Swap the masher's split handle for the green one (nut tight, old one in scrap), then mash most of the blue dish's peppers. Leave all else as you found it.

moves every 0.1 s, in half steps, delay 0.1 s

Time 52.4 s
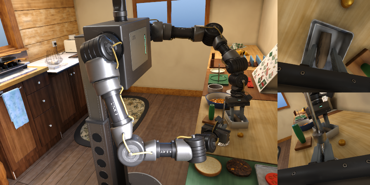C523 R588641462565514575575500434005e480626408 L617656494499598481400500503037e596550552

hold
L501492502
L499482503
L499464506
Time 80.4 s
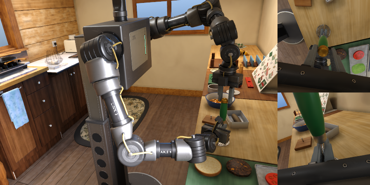C523 R587641462565514575575500434005e480626408 L583608456500600500575500434033e581518515

L498500501500366500500e500502500
L500500500500366500500e500502500
L500500500500366500500e503508501
L500500500500364500500e501502502
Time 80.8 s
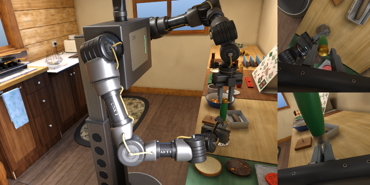C523 R587641462565514575575500434005e480626408 L583608456500600500596500528033e581519514

L498500501500382500482
L498500501500464500500
L500500500500556500500e494484499
L501500502500618500500
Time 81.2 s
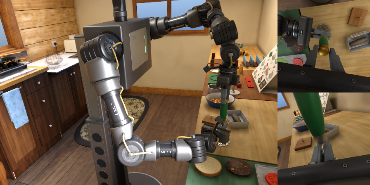C523 R588641462565514575575500434005e480626408 L583608456500600500565500576026e581520514

L500500500500634500500
L500500500500634500500e484468493
L500500500500634500500
L501500502500634500500e478462490
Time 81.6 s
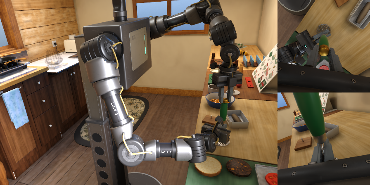C523 R588641462565514575575500434005e481626408 L583608456500600500600500494026e578512513

L501500502500634500500
L501500502500634500500e487480494
L500500500499636498500e496494498
L502500499499634498500e502502499
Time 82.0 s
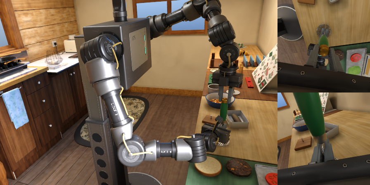C523 R588641462565514575575500434005e481626408 L583608456500600500558500419026e575508512

L503500501499634498500e499498498
L503500501499634498500e500500500
L500500500499636498500e501500502
L502500499500634500500e500500500
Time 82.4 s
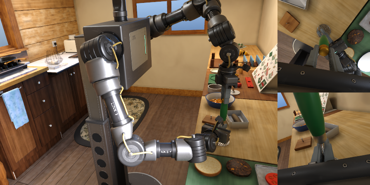C523 R588641462565514575575500434005e481626408 L583608456500600500485500401026e575508512

L502500499500634500500e499500498
L500500500500634500500e500500500
L500500500499634498500e504504502
L500500500500636500500e501500502
